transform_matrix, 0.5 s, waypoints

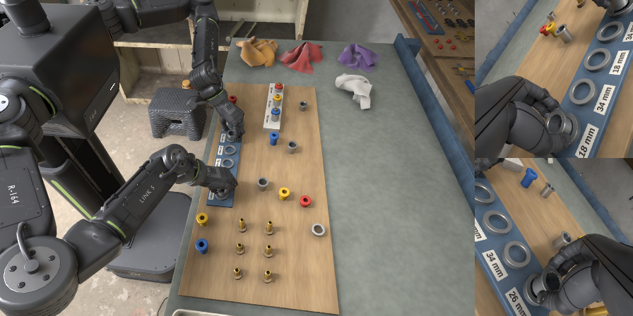R 452 -133 912, 7 -1 -100, 92 38 7, 19, tips 13 23 104, 20 54 105, 5 54 105, -8 35 47, -18 35 43. L 450 83 904, 2 2 -100, -87 49 -1, 19, tips 13 -23 104, 20 -54 105, 5 -54 105, -8 -36 47, -18 -35 42. Base. Camera 554 -509 1539, -9 61 -79, 99 12 -2
right matrix: -0.382 0.921 0.074 0.452 0.924 0.384 -0.008 -0.133 -0.036 0.065 -0.997 0.912; gripper: 0.019; thumb: 0.013 0.023 0.104; index: 0.020 0.054 0.105; middle: 0.005 0.054 0.105; ring: -0.008 0.035 0.047; little: -0.018 0.035 0.043
left matrix: -0.486 -0.873 0.023 0.450 -0.873 0.487 0.018 0.083 -0.028 -0.011 -1.000 0.904; gripper: 0.019; thumb: 0.013 -0.023 0.104; index: 0.020 -0.054 0.105; middle: 0.005 -0.054 0.105; ring: -0.008 -0.036 0.047; little: -0.018 -0.035 0.042
base: 0.000 0.000 0.000

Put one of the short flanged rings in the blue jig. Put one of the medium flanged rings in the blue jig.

right matrix: -0.383 0.921 0.076 0.452 0.923 0.384 -0.010 -0.133 -0.039 0.066 -0.997 0.903; gripper: 0.004; thumb: 0.014 0.035 0.101; index: 0.019 0.048 0.104; middle: 0.005 0.049 0.103
left matrix: -0.487 -0.873 0.023 0.450 -0.873 0.487 0.021 0.083 -0.030 -0.010 -1.000 0.901; gripper: 0.004; thumb: 0.014 -0.035 0.101; index: 0.019 -0.047 0.103; middle: 0.005 -0.049 0.104; ring: -0.009 -0.036 0.047; little: -0.018 -0.035 0.043
